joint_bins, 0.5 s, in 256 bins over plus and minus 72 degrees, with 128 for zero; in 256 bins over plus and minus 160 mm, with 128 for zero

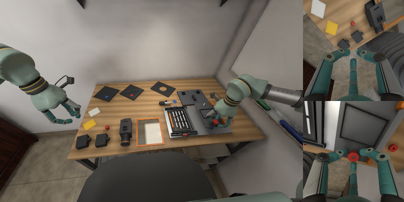R joints 90 72 -101 115 -124 96 -63, 403 -388 861, 0 0 -100, -21 -98 0, 37, tips 0 -27 147, 23 13 146, -23 13 147. L joints 104 65 -92 120 -108 106 -68, 403 284 998, 0 -18 -98, 0 -98 18, 20, tips 0 18 147, 16 -9 147, -15 -9 147. Torso joints 327. Base. Head -6 46. Camera 105 -8 1363, 69 -7 -72, -10 -100 0

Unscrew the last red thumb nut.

116 128 142 128 124 134 228 67 128 128 128 128 128 128 128 128 128 128 128 128 128 128 128 128 35 128 128 128 128 128 128 128 128 128 128 128 128 128 128 128
